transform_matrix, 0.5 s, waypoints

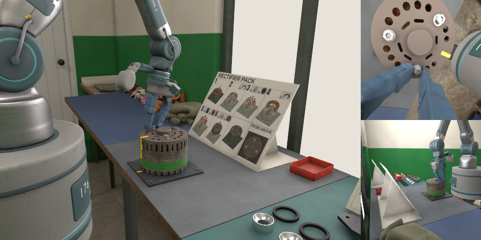R 323 250 134, -22 -13 -97, -83 -49 26, 17. Camera 328 -632 399, 10 96 -27, 99 -11 0
matrix: 0.505 -0.834 -0.224 0.323 -0.863 -0.488 -0.130 0.250 0.000 0.259 -0.966 0.134; gripper: 0.017

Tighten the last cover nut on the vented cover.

matrix: 0.892 -0.436 -0.118 0.324 -0.451 -0.861 -0.234 0.244 0.001 0.262 -0.965 0.134
